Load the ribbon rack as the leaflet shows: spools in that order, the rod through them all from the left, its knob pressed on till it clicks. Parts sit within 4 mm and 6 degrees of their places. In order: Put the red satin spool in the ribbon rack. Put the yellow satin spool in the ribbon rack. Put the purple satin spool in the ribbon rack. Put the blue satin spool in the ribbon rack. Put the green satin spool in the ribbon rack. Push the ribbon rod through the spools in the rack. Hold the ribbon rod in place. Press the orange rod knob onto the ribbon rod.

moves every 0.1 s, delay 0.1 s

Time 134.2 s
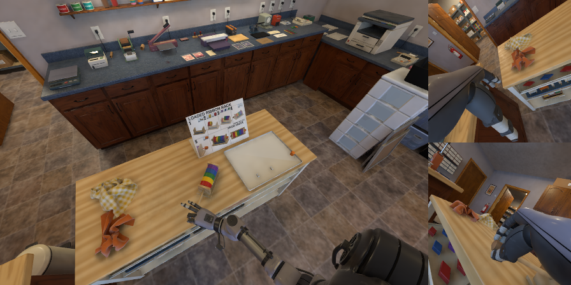C553 R471717294438576517430436531019t513526626i521559625m505560625r480645597l456622586e567655230 L392680199500600500566500425096t515512623i526395624m505394625r484394622l460398603e443620108 E458552

R500500501
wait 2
R501500502
R502501505
R502501506
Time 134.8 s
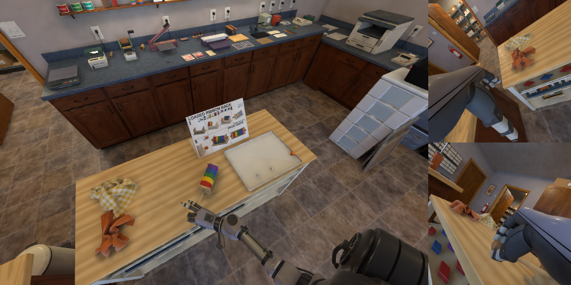C553 R471717295438576517430436531019t513526626i521559625m505560625r480645597l456622586e567655231 L392680199500600500566500425096t515512623i526395624m505394625r484394622l460398603e443620108 E458552

R501500506
R501500505
R502501505
R502501505
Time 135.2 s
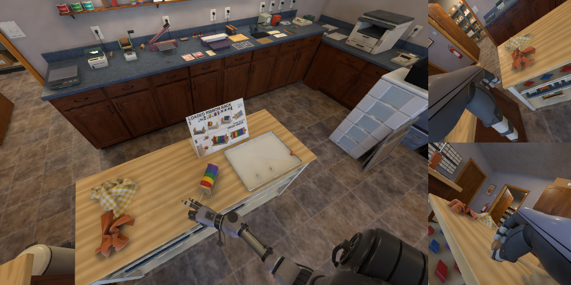C553 R471718298438576517430436531019t513526626i521559625m505560625r480645597l456622586e567656233 L392680199500600500566500425096t515512623i526395624m505394625r484394622l460398603e443620108 E458552

R502500506
R502499506
R502499505
R502500506
